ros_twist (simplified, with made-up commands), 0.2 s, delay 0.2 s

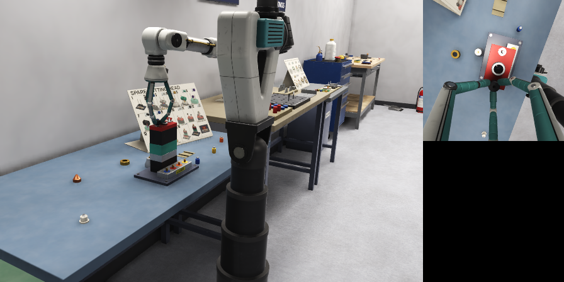R 439 -154 216, 0 0 -100, -96 28 0, 17, tips 0 -14 199, 13 8 199, -14 7 199. Base. Camera -382 926 548, 46 -84 -29, -87 -49 3

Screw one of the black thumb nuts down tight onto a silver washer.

twist: {linear: {x: 0.004, y: -0.002, z: 0.000}, angular: {x: 0.00, y: 0.00, z: -1.92}}
gripper: {position: 0.028}
thumb: {thumb_x: 0.000, thumb_y: 0.000, thumb_z: 0.000}
index: {index_x: 0.000, index_y: 0.000, index_z: 0.000}
middle: {middle_x: 0.000, middle_y: 0.000, middle_z: 0.000}
cmd_vel: {linear: {x: 0.000, y: 0.000}, angular: {z: 0.00}}
